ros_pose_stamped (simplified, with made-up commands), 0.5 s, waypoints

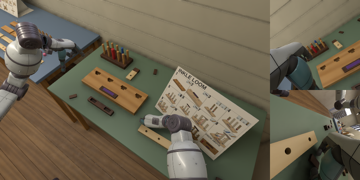R 774 -226 785, 45 21 -87, -41 91 1, 25, tips 24 26 133, 25 90 135, 9 55 92. L 719 275 1050, 0 0 -100, -100 0 0, 86, tips 21 14 152, 22 -129 153, 8 -55 94. Base. Camera 408 -381 1637, 47 35 -81, 57 -82 -3
right_pose: {position: {x: 0.7736, y: -0.2263, z: 0.7846}, orientation: {x: -0.200, y: 0.946, z: 0.059, w: 0.249}}
right_gripper: {position: 0.0255}
right_thumb: {thumb_x: 0.0238, thumb_y: 0.0262, thumb_z: 0.1330}
right_index: {index_x: 0.0247, index_y: 0.0897, index_z: 0.1354}
right_middle: {middle_x: 0.0087, middle_y: 0.0545, middle_z: 0.0925}
left_pose: {position: {x: 0.7191, y: 0.2749, z: 1.0501}, orientation: {x: 0.707, y: -0.707, z: 0.000, w: 0.000}}
left_gripper: {position: 0.0855}
left_thumb: {thumb_x: 0.0214, thumb_y: 0.0139, thumb_z: 0.1518}
left_index: {index_x: 0.0220, index_y: -0.1294, index_z: 0.1526}
left_middle: {middle_x: 0.0082, middle_y: -0.0546, middle_z: 0.0943}
base: {forward: 0.0000, left: 0.0000, turn_left: 0.000}

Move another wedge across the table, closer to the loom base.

right_pose: {position: {x: 0.7735, y: -0.2262, z: 0.8063}, orientation: {x: -0.200, y: 0.946, z: 0.059, w: 0.249}}
right_gripper: {position: 0.0252}
right_thumb: {thumb_x: 0.0240, thumb_y: 0.0259, thumb_z: 0.1328}
right_index: {index_x: 0.0245, index_y: 0.0896, index_z: 0.1355}
right_middle: {middle_x: 0.0087, middle_y: 0.0538, middle_z: 0.0922}
left_pose: {position: {x: 0.7419, y: 0.2566, z: 1.0382}, orientation: {x: 0.685, y: -0.728, z: -0.003, w: -0.023}}
left_gripper: {position: 0.0710}
left_thumb: {thumb_x: 0.0214, thumb_y: 0.0050, thumb_z: 0.1534}
left_index: {index_x: 0.0215, index_y: -0.1135, index_z: 0.1547}
left_middle: {middle_x: 0.0080, middle_y: -0.0546, middle_z: 0.0929}
base: {forward: 0.0000, left: -0.0001, turn_left: 0.000}
